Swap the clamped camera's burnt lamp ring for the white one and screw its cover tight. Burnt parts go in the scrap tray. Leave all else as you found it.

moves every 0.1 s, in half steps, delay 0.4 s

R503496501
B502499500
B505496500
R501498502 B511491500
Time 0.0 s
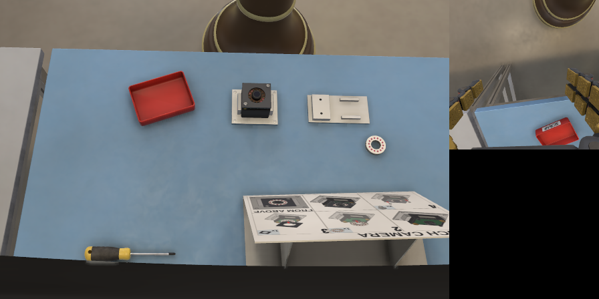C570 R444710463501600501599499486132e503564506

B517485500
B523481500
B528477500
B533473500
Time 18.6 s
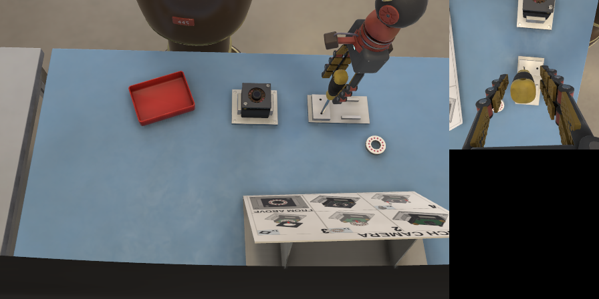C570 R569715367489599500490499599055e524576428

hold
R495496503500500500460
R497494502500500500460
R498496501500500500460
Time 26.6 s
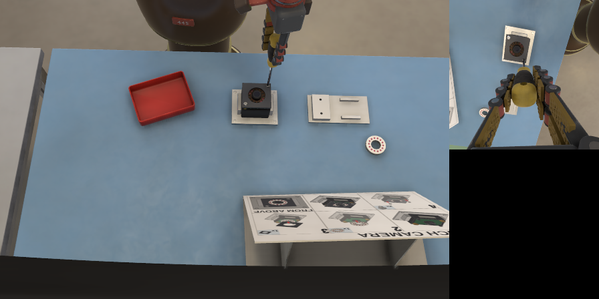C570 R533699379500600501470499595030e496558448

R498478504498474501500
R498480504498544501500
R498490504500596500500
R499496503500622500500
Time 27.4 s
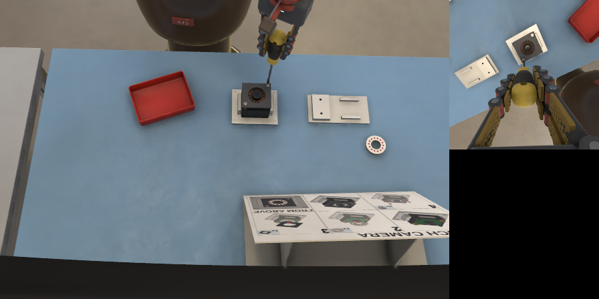C570 R533696380498600500416499554030e496557450

R498498504500628500500
R499496503500630500500
R499496503500630500500
R499496503500628500500
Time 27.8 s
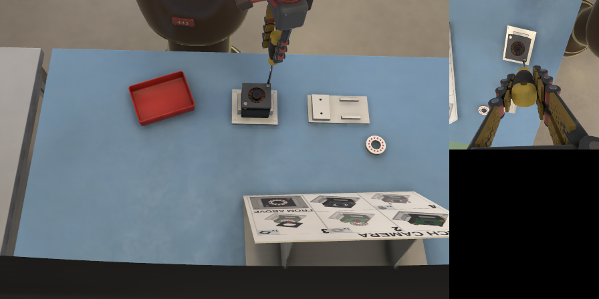C570 R533696379499600501488499599030e496557450

R498496504499628498500
R499496503499628498500
R498496501500630500500
R498496501500630500500
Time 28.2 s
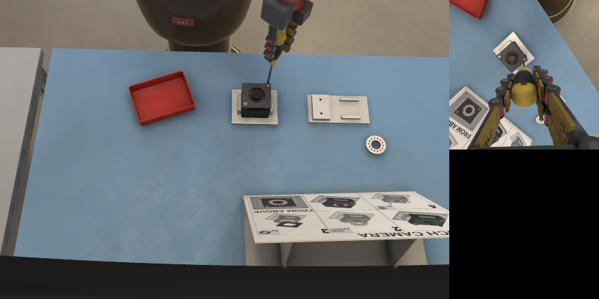C570 R532696378500600501570500571030e496557449

R498496501500628500500
R499496503500628500500
R499496503500628500500
R498496501500630500500
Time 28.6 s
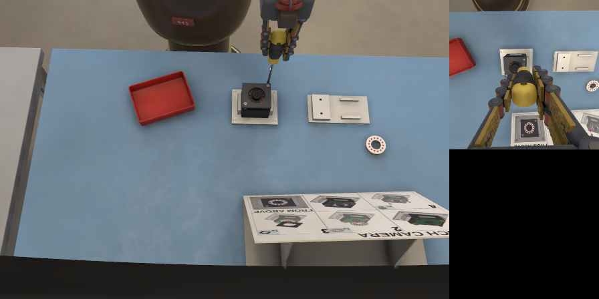C570 R530696379501600501600499490030e496557449

R498496501497630499500
R497496502498628501500
R498496504500620500500
R497496502500580500500
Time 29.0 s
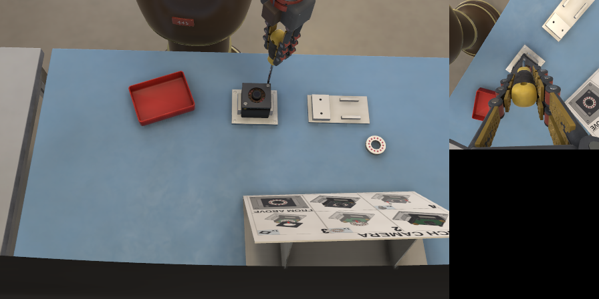C570 R530696380501600500555500416030e496557449

R498496501
hold
hold
hold
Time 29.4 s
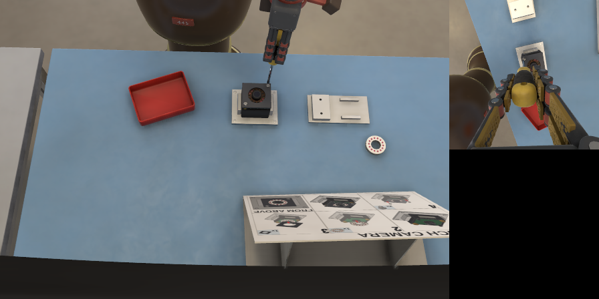C570 R531696381500600499470499405030e496557449

R498508504
R498518504500494500500
R498516504500452500500
R499504503499404498500
